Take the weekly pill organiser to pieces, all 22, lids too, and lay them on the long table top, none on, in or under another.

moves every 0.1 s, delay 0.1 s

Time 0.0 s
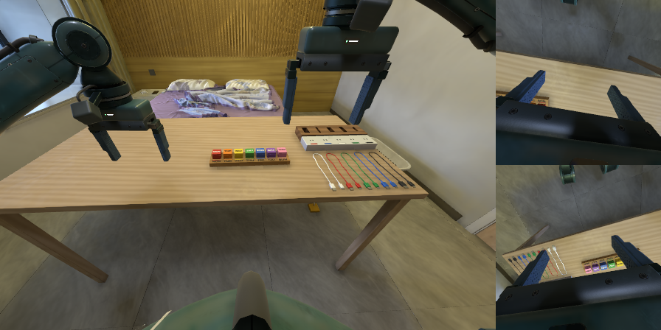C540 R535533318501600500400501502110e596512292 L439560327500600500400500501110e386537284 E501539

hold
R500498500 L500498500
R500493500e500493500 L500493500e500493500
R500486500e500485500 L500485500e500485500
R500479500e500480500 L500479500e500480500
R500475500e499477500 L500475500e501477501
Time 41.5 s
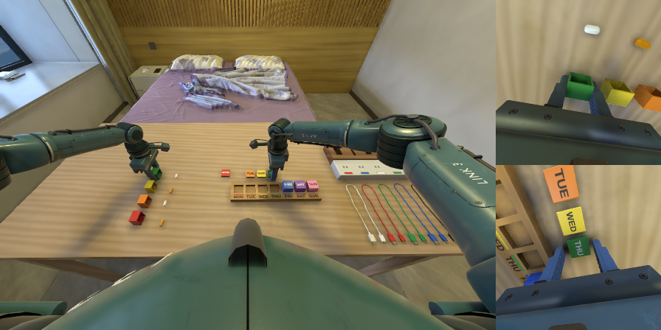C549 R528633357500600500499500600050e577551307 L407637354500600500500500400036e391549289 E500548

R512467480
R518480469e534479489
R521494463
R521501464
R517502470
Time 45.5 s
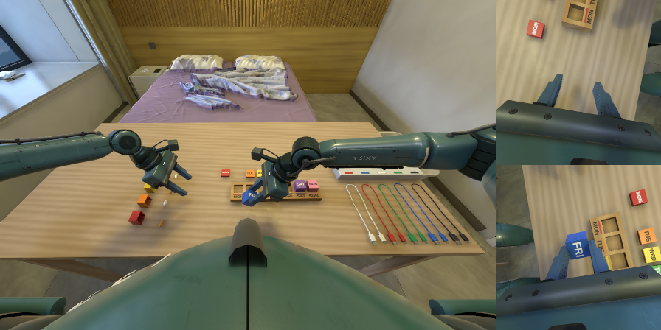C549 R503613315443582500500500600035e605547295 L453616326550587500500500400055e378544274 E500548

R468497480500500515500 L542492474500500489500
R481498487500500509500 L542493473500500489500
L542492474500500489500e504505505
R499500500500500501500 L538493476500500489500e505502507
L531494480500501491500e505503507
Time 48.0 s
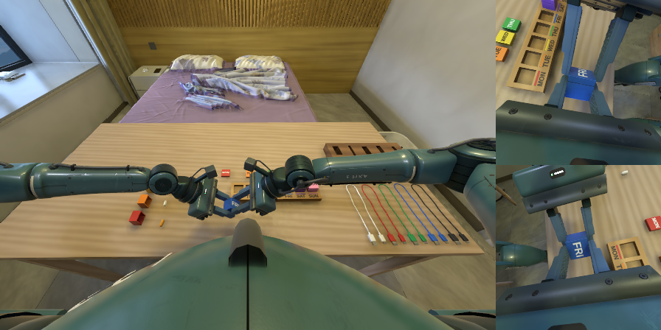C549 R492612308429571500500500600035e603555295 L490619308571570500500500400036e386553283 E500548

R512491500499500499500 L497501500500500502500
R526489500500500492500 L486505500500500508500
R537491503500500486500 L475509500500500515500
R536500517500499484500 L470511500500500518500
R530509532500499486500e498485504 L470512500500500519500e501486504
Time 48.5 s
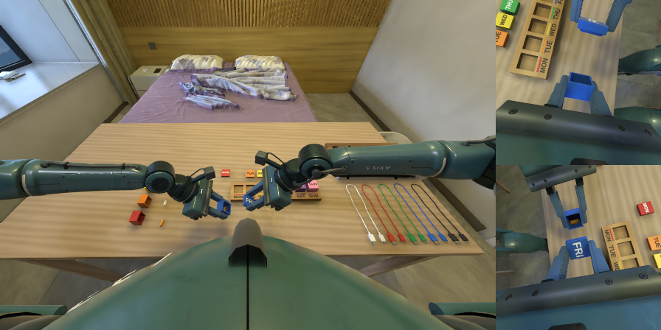C549 R505608309439580500500500600035e609549292 L483622308559580500500500400036e385550283 E500548

R527513539500500487500 L473513501500500519500
R527513540500500487500 L478513501500500520500
R527513540500500487500 L483517500499500520500
R527512540501500487500 L487520500500500519500
R527512540501500487500 L493523500500500519500
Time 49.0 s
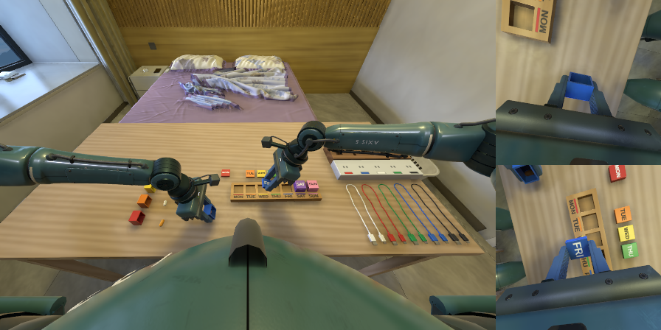C549 R520615330461592499500501600035e605544295 L471630308527596500500500400036e389545288 E500548

R527512540501500487500 L496522500500500519500e525518519
R527513539501500488500 L493513500500500518500e517529508
R526513538501500488500 L485504500500500518500e509530500
R523518533501500487500 L474499500500500518500e504517498
R519524527500500486500 L465498500500500517500e498504497
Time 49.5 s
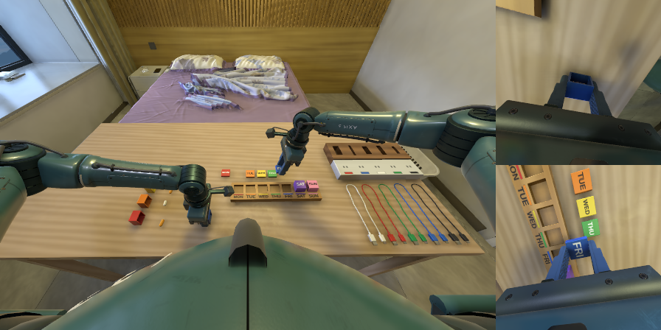C549 R535621351483599500499500600035e596544301 L465637308492600500500500400036e399556294 E500548

R512530516500500488500 L461499500500500513500e489495493
R506532506501500490500 L463500499
R502524501 L475500500500500496500
R500512500501500498514 L488500500500500488500
R501505500500500500511 L496501500500500485500
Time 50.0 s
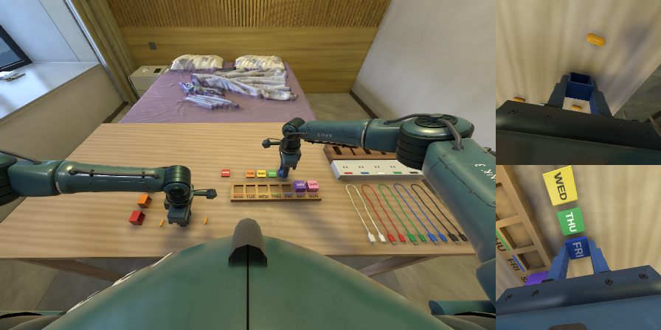C549 R540635357500600500500500600035e585550305 L447637308483599500500500400036e392555288 E500548

L499501500500500485500
R500500500 L500501500500500491500
R499497499501500500504
R500483500 L500500500500500499500
R501469499
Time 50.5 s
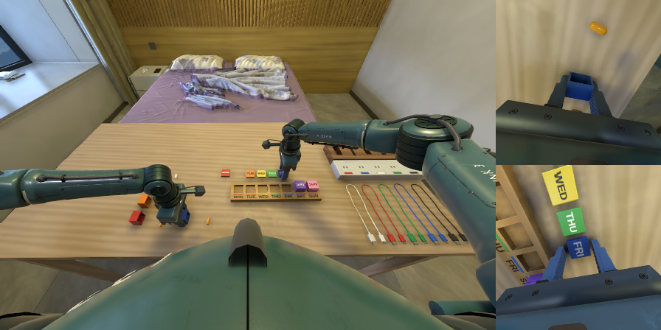C549 R540635357500600500499500600049e584550305 L447637308500600500500500400036e384554279 E500548

R506464490
R512468479499500500500
R518481469
R521494463e534488482
R521500465
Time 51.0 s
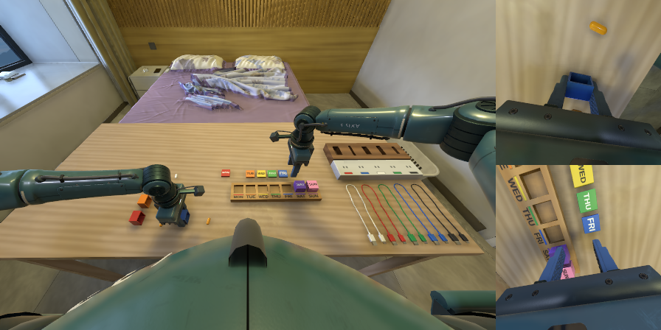C549 R546620347500600500499500600050e596541301 L447637308500600500500500400036e383554279 E500548

R517501471
R509501483
hold
R500500500
hold
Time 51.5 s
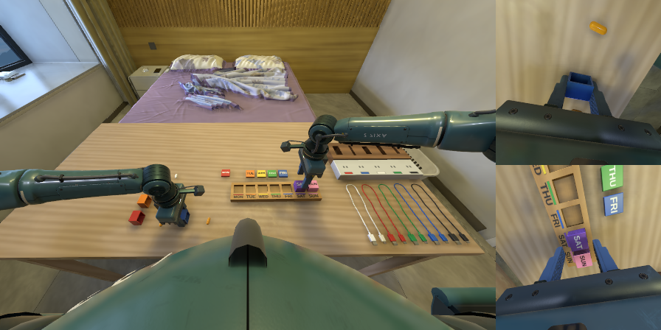C549 R551620337500600500499500600050e607538294 L447637308500600500500500400036e383554279 E500548

R500502500
R500511499 L501502500
R500519499 L501504500
R500517499 L500504500
R500511500
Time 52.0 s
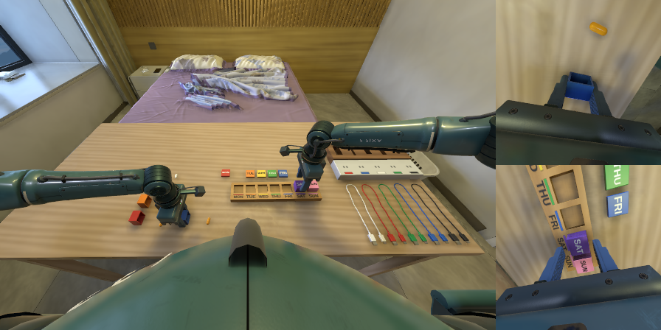C549 R551625336500600500499500600050e606540295 L447638308500600500500500400036e384554279 E500548

L499502500
hold
R500500500500500500460 L499502500500500500514
R500500500500500500460 L499502500500500500509
R500500500500500500460
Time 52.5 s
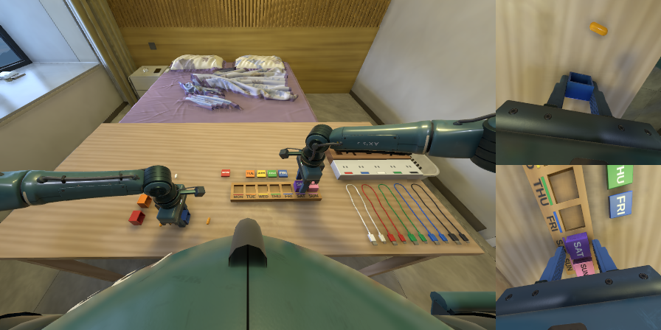C549 R551627336500600500499500600043e605542295 L447638308500600500500500400041e383554279 E500548

R500500500500500500461
hold
hold
R500499500 L500498500
R500497500 L500489500
R500494500 L501478500500500499510
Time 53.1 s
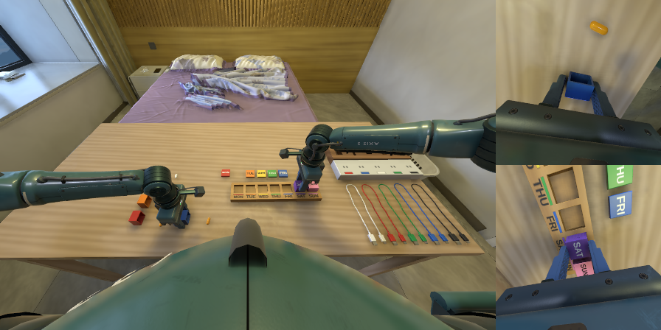C549 R551627336500600500499500600035e606542295 L447637308500600500500500400045e383554279 E500548

R500488500 L508468502500500494500e492485494
R497481499500500501500 L515464505500500487500e491484491
R483475496500500506500 L518473507500500483500
R467473493500500512500 L520484508500500483500
R460481491500500516500 L525489511500500483500
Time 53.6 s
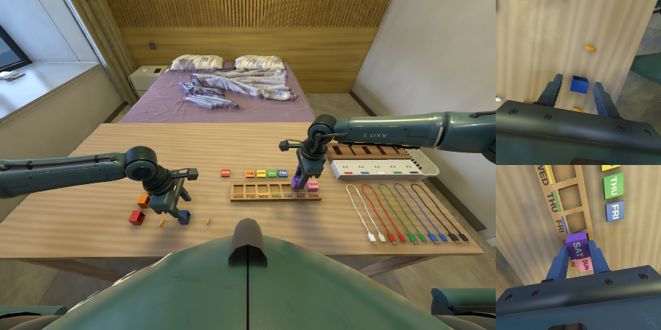C549 R546618335494600500499500600035e607538294 L453622311520598500500500400055e379548275 E500548

R460492491500500518500e500505500 L529490513500500482500
R457498491499500519500 L531489514500500482500
R453498490499500519500 L531489514500500483500
R451498488500500518500 L532488514500500483500
R451497489500501518500 L531488514500500482500
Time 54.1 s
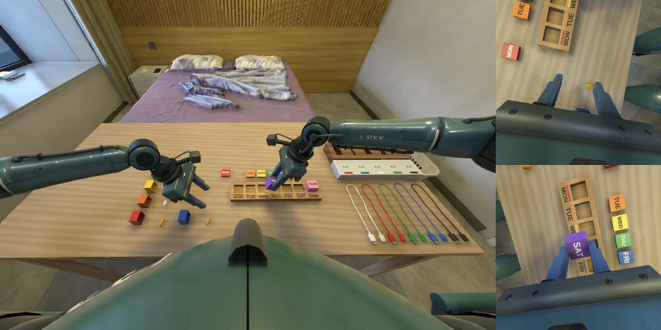C549 R522614330461592499499500600035e606542294 L470616318550586500500500400055e381551276 E500548

R451497489500501519500 L530488514500500482500
R451497489500500519500 L528489513500500484500e508508508
R455497490500500517500 L517493508500500490500e505504505
R462498491500501515500 L505497503e501501501
R477498494500501509500 Le500500500
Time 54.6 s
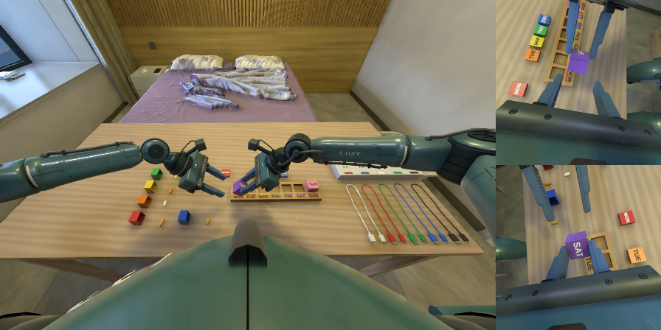C549 R496612324433575500500500600035e601552297 L482611324571571500500500400055e385556280 E500548

R493499498500500503500
hold
hold
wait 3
L500501499
hold
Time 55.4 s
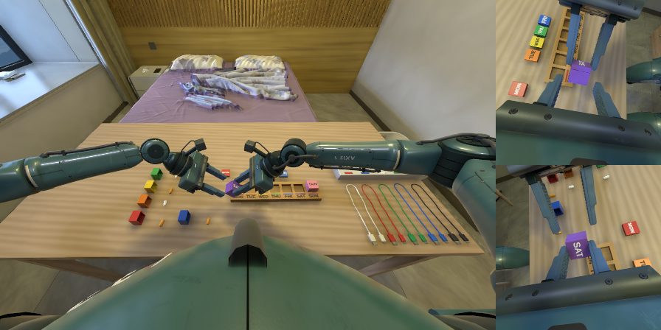C549 R492612324429571500500500600035e599555297 L482611324571571500500500400055e385556280 E500548

hold
hold
L512511500
L523521501
L520520501
L512511500
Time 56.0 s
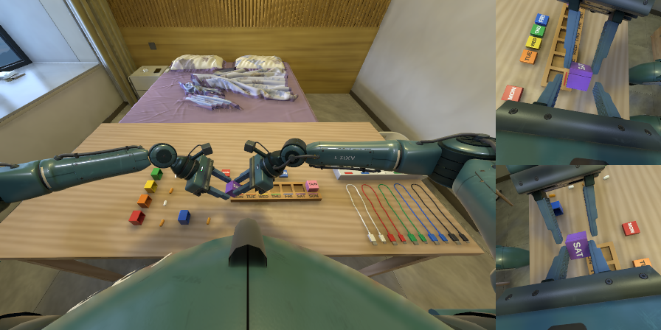C549 R493612324430571500500500600035e599555297 L487616324571571500500500400055e388559283 E500548

L505505499
hold
hold
L499500500500500500460
L500500500500500500460
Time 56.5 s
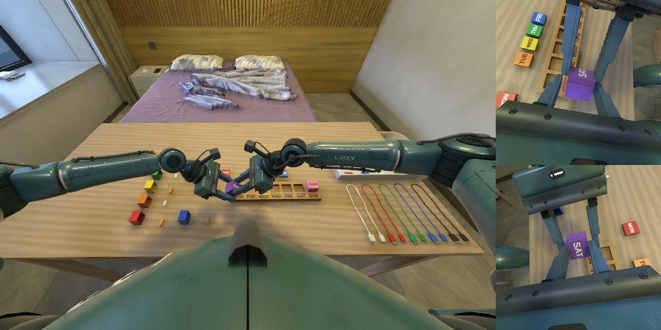C549 R493612324430571500500500600035e599555297 L491619323571571500500500400055e390560285 E500548

L500500500500500500460
L500500500500500500461
hold
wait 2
R505496500
R512491500500500499500 L498501500500500501500
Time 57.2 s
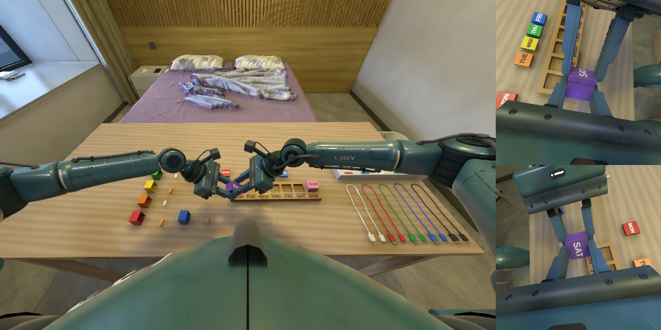C549 R492612323429571500500500600035e599555297 L491619324571571500500500400036e390560285 E500548

R526488501501500493500 L486506501500500508500
R538491502500500486500e514474495 L475509500500500515500
R543501513500500483500e509478497 L469510500500500518500
R543511526500499484500e502488500 L469512500500500519500
R543516532499499485500 L473513501500500520500
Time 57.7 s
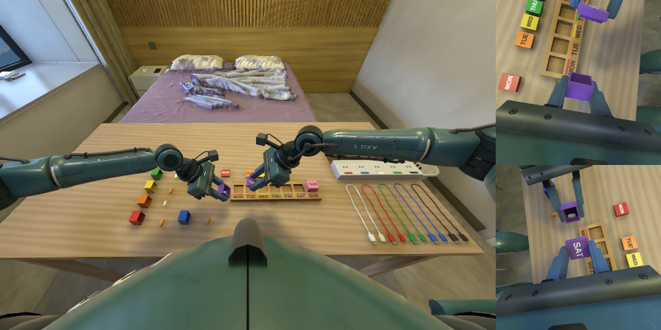C549 R508608326442582501500499600035e605547295 L481622324557582500500500400036e389556285 E500548

R543515533500500485500 L478513500500500520500
R543515532501500485500 L483516500500500519500
R543515532501500485500 L488520500500500519500
R543515532500500484500 L493523500500500519500
R542515532500500484500 L496522500500500519500
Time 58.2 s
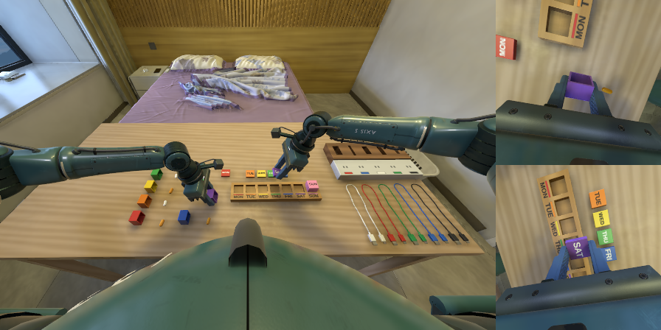C549 R532617343467594500500500600035e604544296 L470631324523597500500500400036e394553291 E500548

R538518529501500485500 L492514500500500518500
R533524524501500485500 L485504500500500518500e519494514
R521531514501499486500 L474499500500500518500e510488509
R510535506501499489500 L466498500500500517500
R503526501501500494500 L462498499500500513500
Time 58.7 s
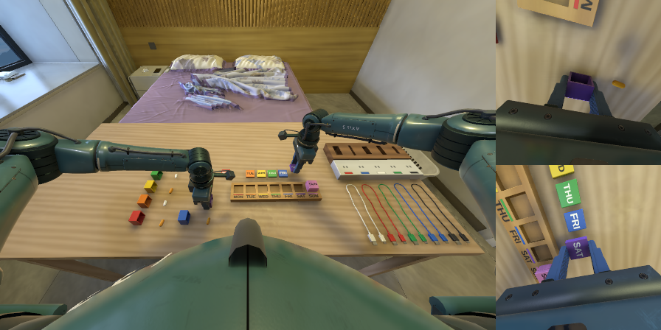C549 R550628357495600500499500600035e595547301 L463637324489599500500500400036e405552299 E500548

R500513500500500498515 L463499500
R500505500500500500511 L474500499500500496500
L488501500500500488500
L496502500500500485500
R500497500500500500504 L499502500500500485500
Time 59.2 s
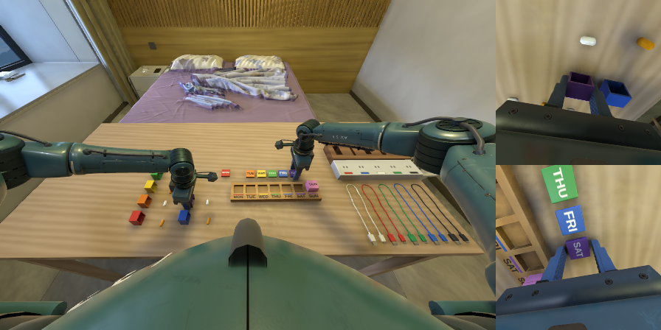C549 R551636357500600500499500600046e592550302 L447636324486599500500500400036e395550292 E500548

R500483500 L500500500500500490500
R500469498e508480499 L500500500
R505464490e517475494 Le500496501
R512468480
R518481470
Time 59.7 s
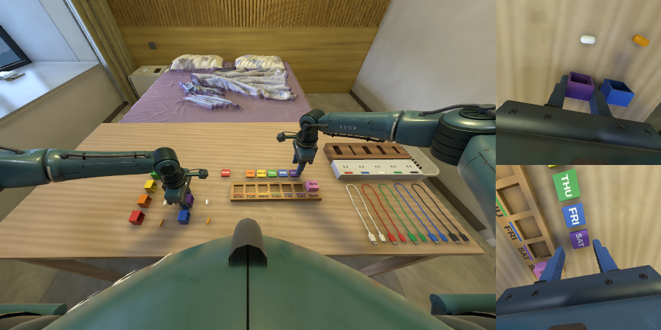C549 R552625355500600500499500600050e596543301 L447637324500600500500500400036e390549287 E500548

R521494462
R520500464
R517501471
R509501484
R503501495
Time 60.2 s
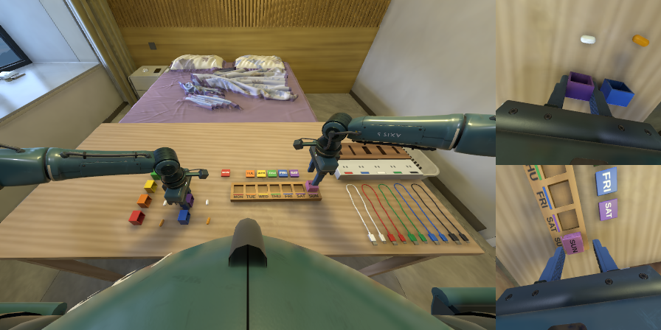C549 R562620338500600501499499600050e612538289 L447637324500600500500500400036e390549288 E500548

hold
hold
R500510500 L500502500
R500519499 L500504500
R500518499 L500504500
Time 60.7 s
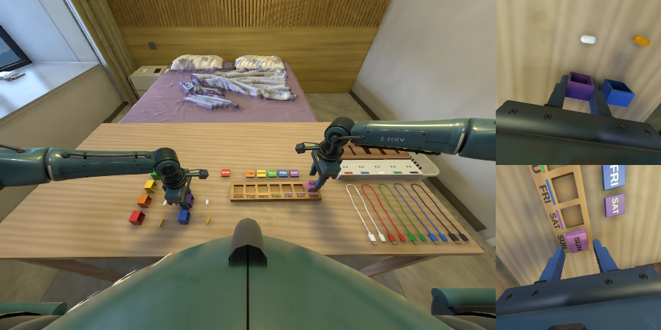C549 R563623337500600500499500600050e613539289 L447637324500600500500500400036e390549288 E500548

R500511500 L500503500
hold
hold
hold
R500500501500500500460 L499503500500500500515
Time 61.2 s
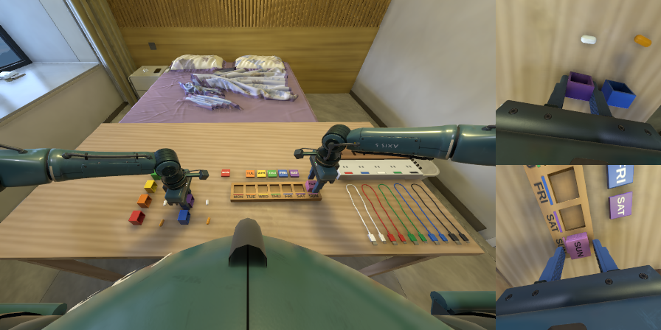C549 R563627337500600500499500600050e612541290 L447638324500600500500500400036e390550288 E500548

R500500500500500500460 L499503500500500500509
R500500500500500500460 L500502500
R500500500500500500464
hold
hold
R500498500 L500495499
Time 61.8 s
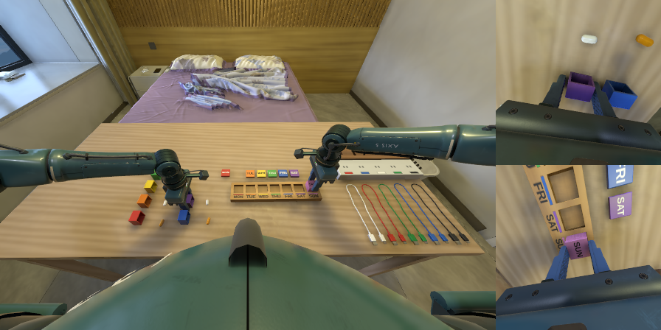C549 R563627337500600500499500600035e612541289 L447638324500600500500500400045e390550288 E500548

R500496500 L500485499
R500491500 L504472502500500496510
R500484500 L511464504500500489500
R491478500500500503500 L516467507500500485500
R475474501500500508500e499490501 L519479507500500483500
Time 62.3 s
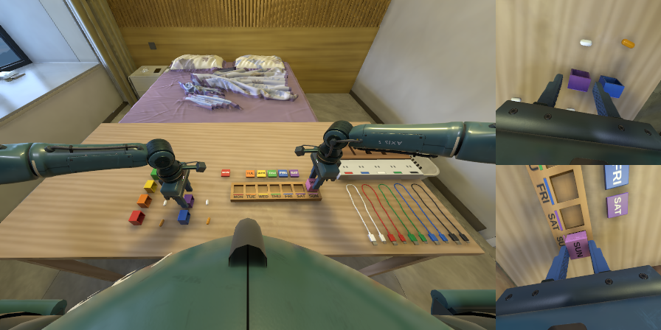C549 R563623337500600500499500600035e613540289 L449628324507600500500500400055e387546285 E500548

R464478501499500512500e495493504 L523487510500500483500
R460487501499500515500 L527490512500500483500
R457495501500501516500 L531489514500500482500
R453497502500501516500 L532487515500500482500
R450499501500500516500 L532488514500500482500e507508506
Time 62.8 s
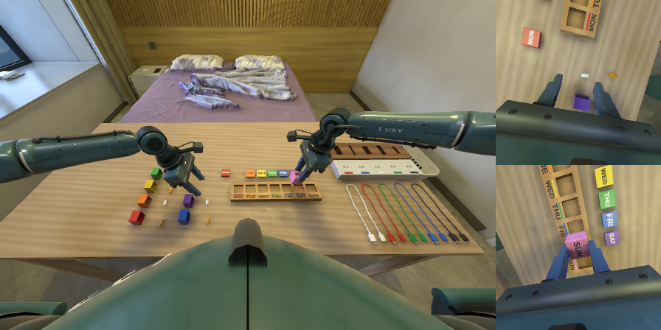C549 R544614337478597500499500600035e611539291 L463619330539592500500500400055e386548283 E500548

R449498502500500516500 L532489514500500482500e508508507
R449498502500500516500 L531488515501500483500
R449498501500500516500 L530488514500500483500
R449498501500501516500 L523490511500500487500
R450498502500501516500 L511495505
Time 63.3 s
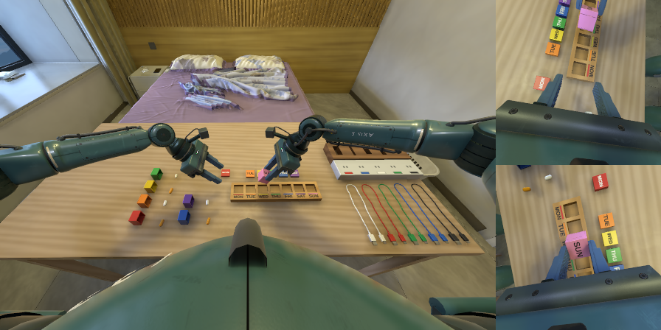C549 R516613338450587499499500600035e603547296 L480612338567574500500500400055e391554287 E500548

R453497502500501515500e481517508 L502499501501500498500
R459497501500500513500e482514507
R471498501501500509500
R488500501501501505500
R498500500
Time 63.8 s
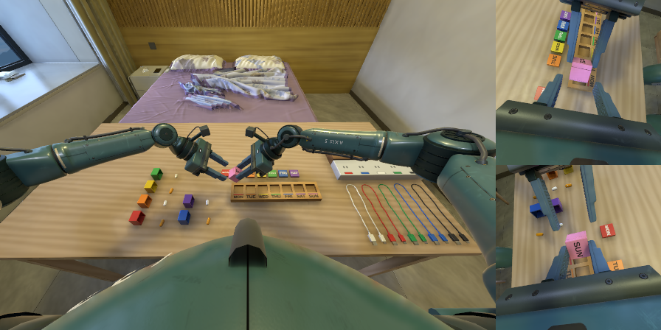C549 R493612339430572500500500600035e593555301 L483611339571570500500501400055e392556288 E500548

R501500500500500500500
L500500500
R500500500
hold
L505505500
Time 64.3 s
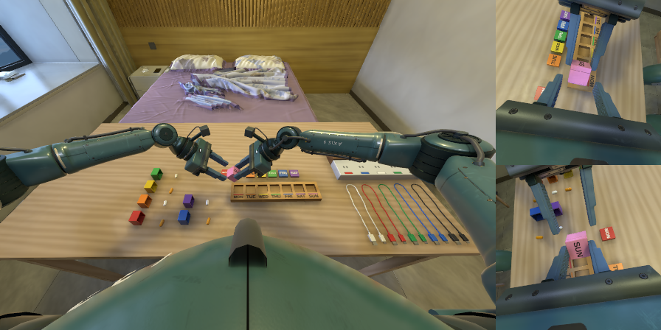C549 R492612339429571500500500600035e593556300 L483611339571571500500500400055e391556288 E500548

L516515500
L520520500
L516516500
L509509500
hold
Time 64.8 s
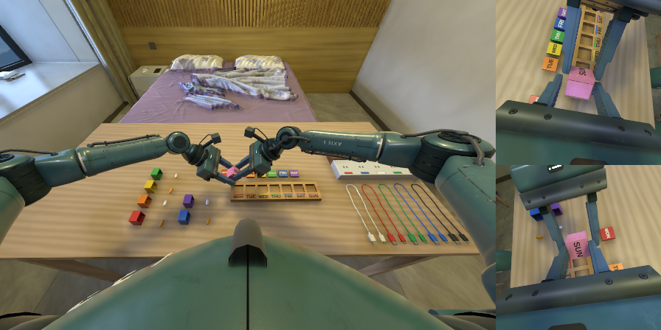C549 R492612339429571500500500600035e593556300 L490619339571571500500500400055e396560291 E500548

hold
L500500500500500500460
L500500500500500500460
L500500500500500500460
L500500500500500500461
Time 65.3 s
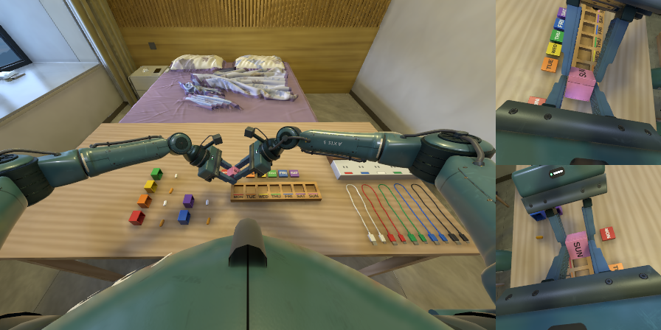C549 R492612339429571500500500600035e593556300 L490619339571571500500500400036e397560291 E500548

hold
hold
R501499500
R504496500
R510491500500500499500 L498500500500500501500
R525488501500500493500 L486506501500499508500
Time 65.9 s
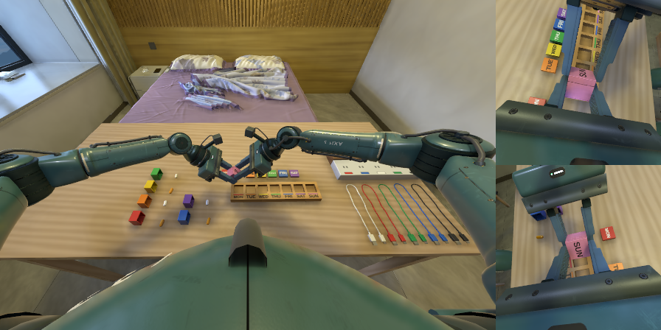C549 R493612339429571500500500600035e594556300 L491619339571570500499500400036e397560291 E500548

R538490501500500486500 L476509500500499515500
R544499505500499485500 L470511500500500518500
R545508511499499486500 L469512500500500519500
R545513515499500487500 L473513500499500519500
R545514515500500487500 L477513500499500519500e508484510
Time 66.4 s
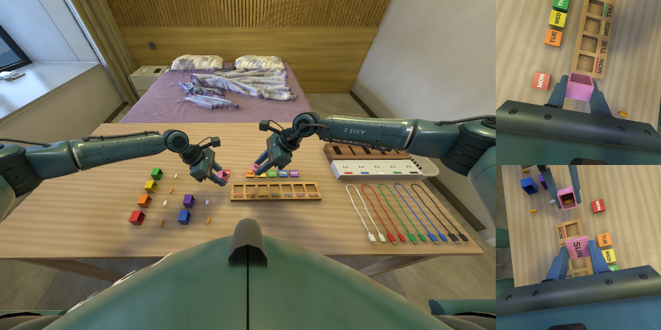C549 R513609341446584500500500600035e601547298 L478623339551586501500501400036e396554292 E500548

R546513515501500487500 L482516500500500519500e512487512
R546512516501500487500 L487520500500500519500
R546513515500500487500e502494499 L493523499500500519500
R546513515500500487500e501493500 L496522500500500519500
R546513515500499487500 L493514500500500519500
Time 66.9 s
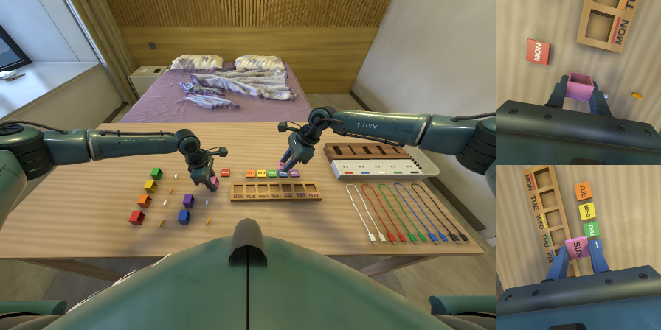C549 R538617349467594500500500600035e604544296 L470633339518598500500500400036e404549299 E500548

R545513515500499488500 L486505500500500519500
R539516513500500487500 L476499500500500518500
R532524510500500487500 L466498500500500517500
R520529506501500488500 L461499500500500513500
R509532502501500490500 L462500499500500507500e485492493
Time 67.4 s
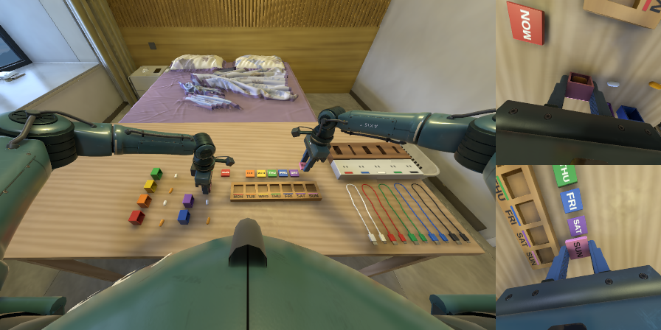C549 R560625357490600499499501600035e602544297 L459636339483599500500500400036e412546304 E500548

R502524501501500494500 L474500499500500497500
R500513500500500498515 L487500500500501489500
R500505499500500500511 L495501500500500485500
L499501500500500484500
R500500500 L500501500500500489500
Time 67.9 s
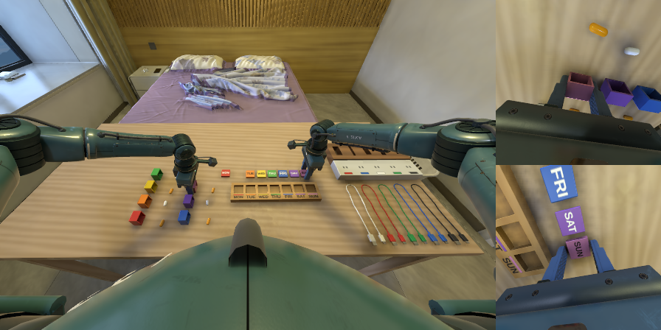C549 R563636357500600500499500600046e598549299 L447637339491600500500500400036e401546297 E500548

R500498500 L500501500
R500484500
R502466501
R509455501
R516452500
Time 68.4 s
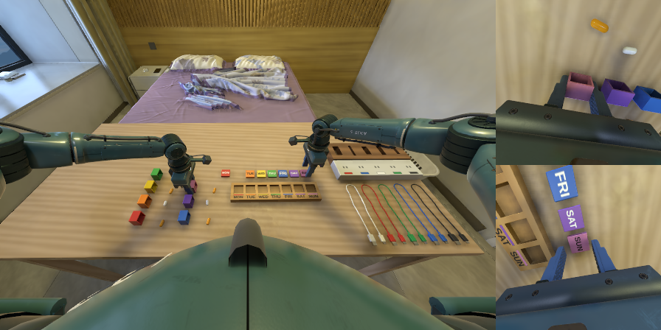C549 R563629357500600500499500600046e600545299 L447637339500600500500500400036e397547295 E500548

R521457500
R522466500
R514480500
R505493500
hold
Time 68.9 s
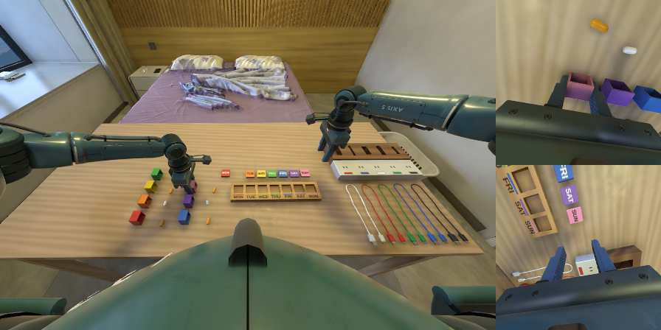C549 R573609357500600500499500600046e608536293 L447637339500600500500500400036e397547295 E500548

hold
L500502500
L500504500
L500504500
L500503500500500500514
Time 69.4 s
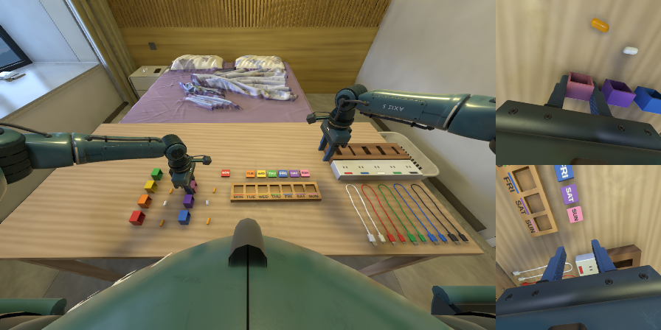C549 R573609357500600500499500600046e608536293 L447638339500600500500500400036e397547295 E500548

L500503500500500500509
hold
hold
L500498500
L500489500
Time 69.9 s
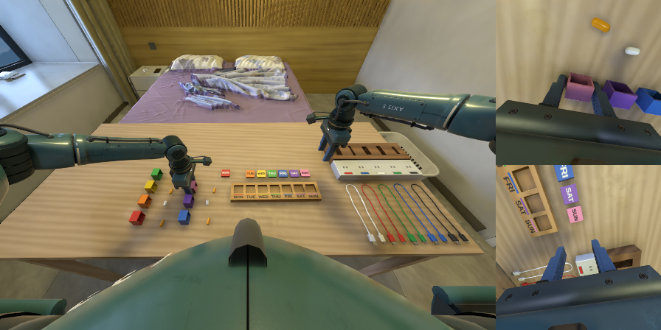C549 R573609357500600500499500600046e608536293 L447639339500600500500500400045e398548295 E500548

L500479500500500500510
L498469499e494482497
L496463498
L490461497500500496500
L485463494499500492500
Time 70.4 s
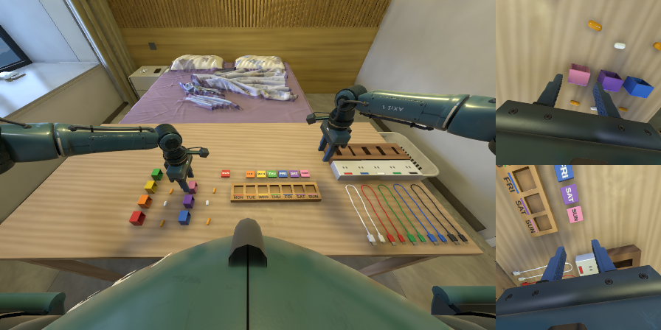C549 R573609357500600500499500600046e607536293 L446626339500600501500501400055e394541293 E500548

L480464492500500490500
L479466492500500490500
L480470493500500491500
L483475494499500493500
L490486497499500496500
